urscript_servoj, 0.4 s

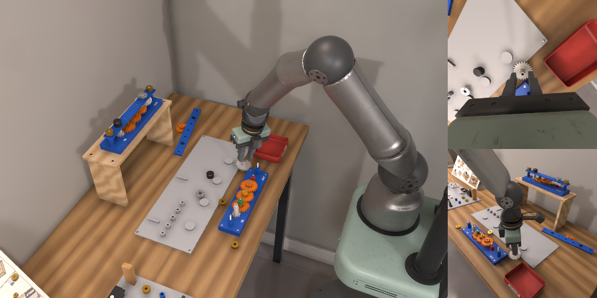R joints -27 32 -44 124 47 32 -11, 483 -73 43, 16 -1 -99, -64 -77 -9, 24. Torso joints 494. Camera 122 903 1025, 30 -67 -67, -92 -39 -2
servoj([-0.4703, 0.5527, -0.7670, 2.1555, 0.8185, 0.5539, -0.1924])
rq_move(199)
set_torso([0.494])

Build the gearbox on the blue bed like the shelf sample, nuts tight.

servoj([-0.4052, 0.5876, -0.6932, 2.1564, 0.8882, 0.5124, -0.2569])
